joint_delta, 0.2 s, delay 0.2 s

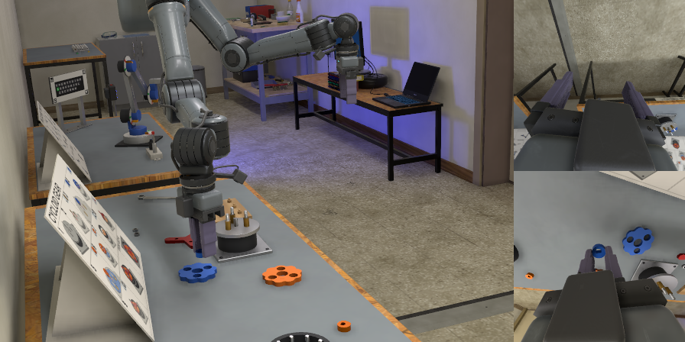R joints 5 23 76 68 36 -91 34, 108 -757 955, 0 -1 -100, -55 84 -1, 23. L joints 30 -12 -29 76 15 -109 16, 539 -5 1089, 0 0 -100, 0 -100 0, 94. Torso joints 642. Base. Camera 168 -2047 1488, 4 96 -28, 100 -6 -7

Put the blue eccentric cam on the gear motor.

R434383439715456399389477 L500500500501500500500500 B500500500
